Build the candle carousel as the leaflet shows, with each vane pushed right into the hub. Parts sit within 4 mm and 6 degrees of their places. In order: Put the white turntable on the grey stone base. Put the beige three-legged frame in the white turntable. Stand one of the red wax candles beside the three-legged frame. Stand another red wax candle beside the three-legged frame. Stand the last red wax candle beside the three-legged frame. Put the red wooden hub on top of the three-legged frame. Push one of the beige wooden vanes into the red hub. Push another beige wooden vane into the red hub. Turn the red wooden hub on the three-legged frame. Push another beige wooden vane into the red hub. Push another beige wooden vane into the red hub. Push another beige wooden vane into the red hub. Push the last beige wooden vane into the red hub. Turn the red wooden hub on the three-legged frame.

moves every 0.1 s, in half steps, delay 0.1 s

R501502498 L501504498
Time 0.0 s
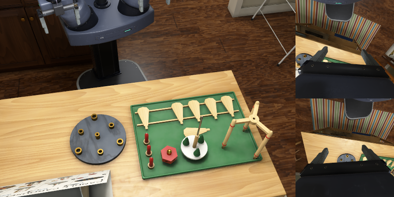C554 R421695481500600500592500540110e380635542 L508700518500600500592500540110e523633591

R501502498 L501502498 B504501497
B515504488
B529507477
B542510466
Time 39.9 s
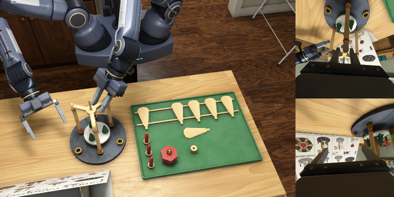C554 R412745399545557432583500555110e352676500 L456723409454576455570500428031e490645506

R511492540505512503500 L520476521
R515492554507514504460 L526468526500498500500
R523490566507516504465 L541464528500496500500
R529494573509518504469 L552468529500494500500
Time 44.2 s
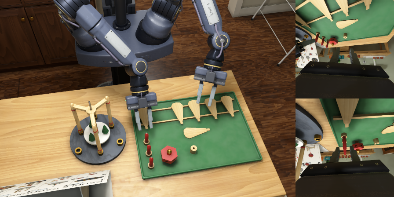C554 R498753403514571431598500520034e439657466 L551732418480571433596500472031e533638507

R505532474
R503528474
R501520483
R501514489
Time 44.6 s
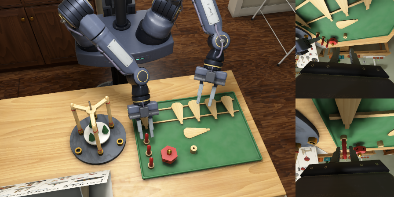C554 R500759397514571431598500520028e442663462 L551732418480571433596500472031e533638507

R501506496
hold
hold
R499500502500500500471
hold
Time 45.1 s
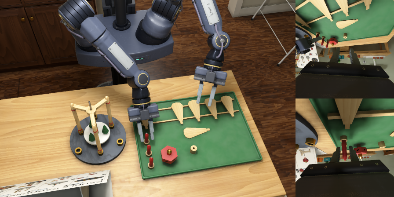C554 R500760397514571431598500520026e442663461 L551732418480571433596500472031e533638507

hold
R499502502
hold
hold
hold
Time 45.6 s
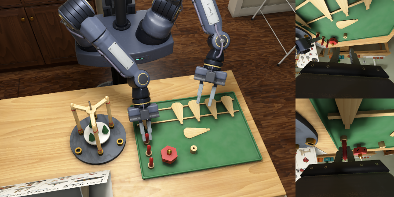C554 R500760397514571431598501520013e442663461 L551732418480571433596500472031e533638507

hold
R499490502 L496504501
R499476502 L492504500
R496462509 L485506500
R494454522501502498500 L481506499
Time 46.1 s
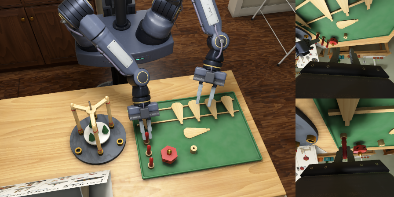C554 R500755397514571431598500520013e441660463 L550733418480571433596500472031e533638506

R490458544 L478508496
R487466566500500500500 L475510492
R482474578 L475510492499498498500
R476482579 L475510492
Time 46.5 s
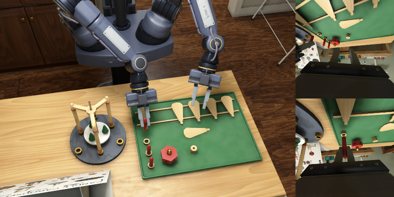C554 R497747410515571431598499520012e437652471 L545735416480571432596500472031e531638505

R461488569500496500500 L475510490
R446492559500494500500 L476510490
R431498550500492500500 L476510488500498500500
R425502550500492500500 L476510488
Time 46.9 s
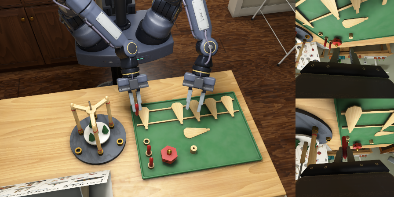C554 R487745423518571431597499524012e428645478 L540737413481571432596500473031e529639503

R420504549500492500500e432478531 L476510490
R424504548500490500500 L479510491
R422504542500488500500 L477510492498498501500
R422504532500484500500 L477510492
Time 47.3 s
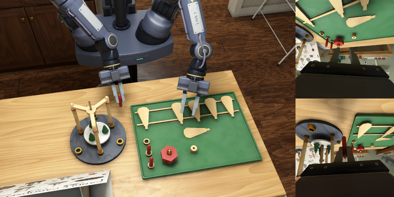C554 R470745433523570433595499532012e413641485 L535739411482571432597500474031e527640501

R421504516500478500500 L476510490
R420504504500472500500 L476510488500500500500
R431502498501476502500 L481508491
R443502497501480502500 L486506494500498500500
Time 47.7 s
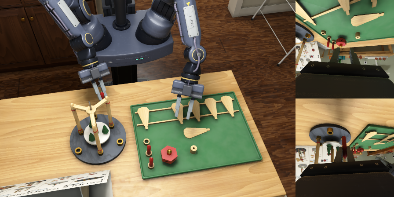C554 R454745434534571438588499548012e397640495 L531740408482571432597500474031e525642498

R451502497500482500500 L488506495
R453502496500482500500 L488508495
R458504497500484500500 L488508495
R460504497500486500500 L491506496
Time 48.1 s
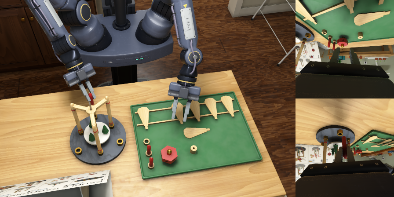C554 R444746433542571443581499559012e385643500 L528741407483571432597500475031e523642497

R462504498500486500500 L491506498
R461502494500484500500 L491506498
R457502487498478501500 L486508496500498500500
R456502475498472501500 L481510493
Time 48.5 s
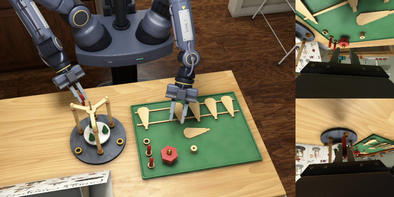C554 R435746432549571450572500569012e368653506 L526742405483571432597500476031e522643496

R460502468499470498500 L477512492
R466500462499470498500 L478512489
R473500462500470500500 L479512491500498500500
R475502463500468500500 L479512491
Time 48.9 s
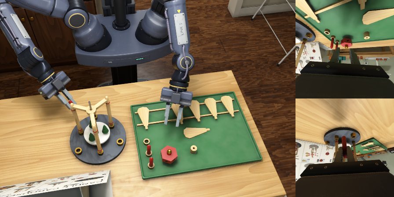C554 R427746423560571462554499584012e353672505 L521745403484571432597500477031e518645493

R475502461498468501500 L479512491
R475502461498468501500 L479512491498498501500
R477502461500468500500 L479510491
R479502462500468500500 L479510491e479508493
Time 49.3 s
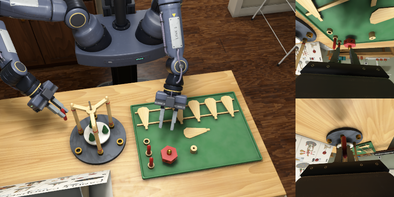C554 R421746414568570479530499596012e348687497 L515747400484571431598500478031e515647491

R491504459500470500500 L479510491500500500500
R504504453501468502500 L481512491500498500500
R513506451501468502500 L480512489
R519506447498470501500 L480510489
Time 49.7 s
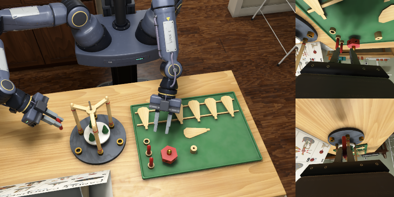C554 R421747404571570495508499600012e354696481 L511749397485571431598500479031e510649489

R520504447498470501500 L479510491
R525504449500470500500 L479510491500498500500
R536508457500472500500 L477512492
R542514465498478501500 L479510493
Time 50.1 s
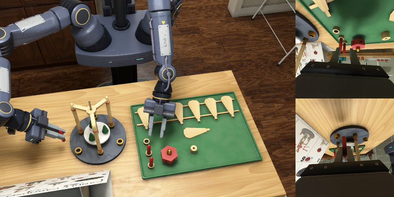C554 R426748393571570510486499599012e367703464 L506751395486571431598500480031e508651487

R547518476499484502500 L483508492
R546518487501490502500 L488508495
R538514494e528516480 L493506498
R527508499498498501500 L494504500e491504498
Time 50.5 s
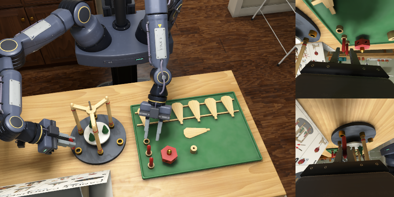C554 R435751389569570517477499597012e376707456 L503752393486571431598500480031e506653486

hold
R505500503
L503502503500498500500
hold
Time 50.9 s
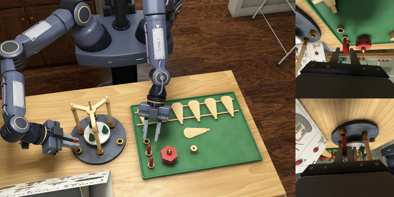C554 R437752389569571516477500597012e377707456 L503752392486571431598500480031e505653486

L501502504
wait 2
R502500501 L501504504
L502506506
hold
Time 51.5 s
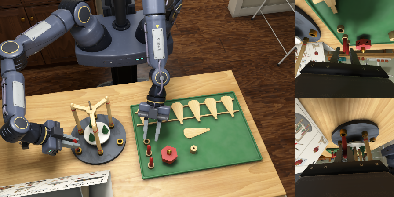C554 R437752389569571516477500597012e377707456 L502752393486571431598500480031e504653486

R503500503
hold
hold
R501502502
R502504501
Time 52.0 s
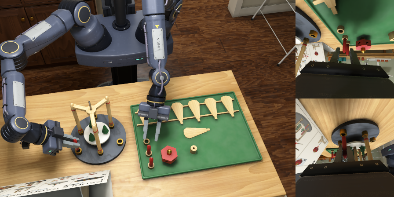C554 R437752389569571516477500597012e377707456 L502752393486571431598500480031e504653486

R504506501
R504508501
R503510503
R503510503
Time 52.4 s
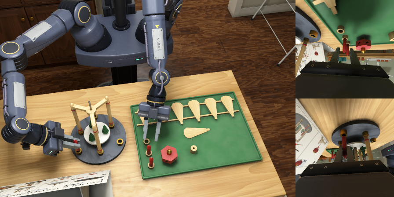C554 R437753389569571516477500597012e377708455 L503752393486571431598500480031e504653486

R502510501
R502512501
R503512503
R502500501
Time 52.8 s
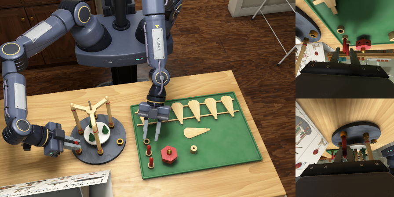C554 R437755389569571516477500597012e377709455 L502752393486571431598500480031e504653486

hold
hold
hold
hold
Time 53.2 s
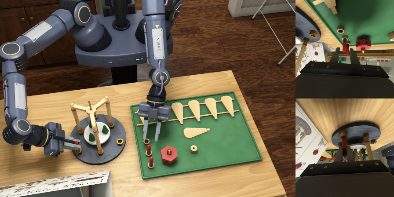C554 R437754389569571516477500597012e377708455 L502752393486571431598500480031e504653486

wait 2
R503502503
hold
R502504506
hold
R501506504
R503508503
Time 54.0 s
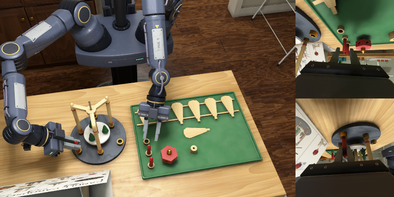C554 R437755389569571516477500597012e377709455 L502752393486571431598500480031e504653486

R503510503
R503508503
R501508504
R501508504
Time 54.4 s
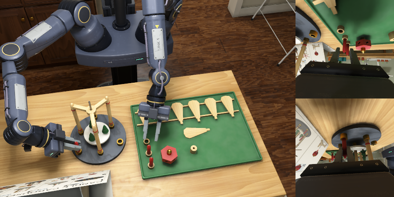C554 R437757389569571516477500597012e377709455 L502752393486571431598500480031e504653486

R501508504
R503508503
R503508503
R503508503
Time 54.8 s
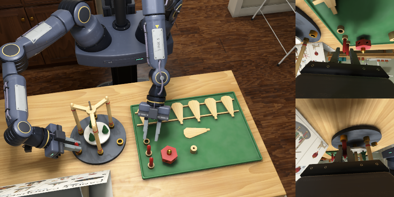C554 R437758389569571516477500597012e377710455 L502752393486571431598500480031e504653486

hold
R503510503
R503500503
hold
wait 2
